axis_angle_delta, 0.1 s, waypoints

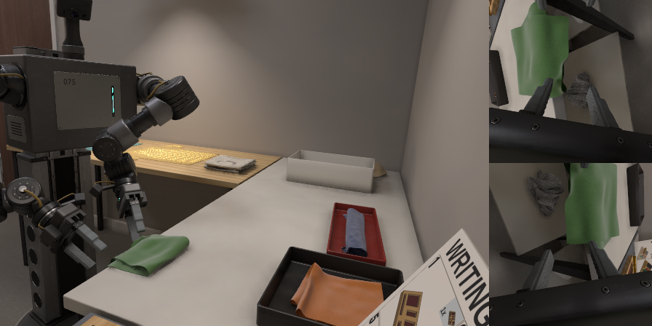R 459 -204 774, 75 31 -58, 57 12 81, 55. L 449 -75 782, 68 -26 -69, -64 24 -73, 54. Base. Camera 1117 -581 1161, -55 81 -22, 82 57 5

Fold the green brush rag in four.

right position: 0.3 0.2 -0.2; rotation: 0.56 -0.61 0.56 2.8; gripper: 6.0
left position: 0.4 -0.1 -0.2; rotation: 0.31 0.95 -0.07 0.5; gripper: 5.6
base: -0.1 0.0 0.0
